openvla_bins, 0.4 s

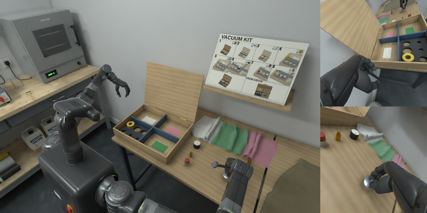R 355 350 917, 5 80 60, 27 -59 76, 0, tips 14 41 124, 24 59 126, 6 49 123, -10 41 57, -22 41 52. L -282 -85 1341, 4 89 45, -100 3 4, 31, tips 15 -23 124, 21 -70 125, 4 -70 125, -12 -70 121, -27 -72 109. Base. Camera 903, -6 -80 -60

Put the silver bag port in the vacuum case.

127 117 120 128 128 128 1 129 130 128 128 127 128 128 127 128 127 129 127 128 129 127 128 128 128 128 128 128 84 128 128 128 128 128 128 128 128 128 128 128 128 128 128 128 128 128 128
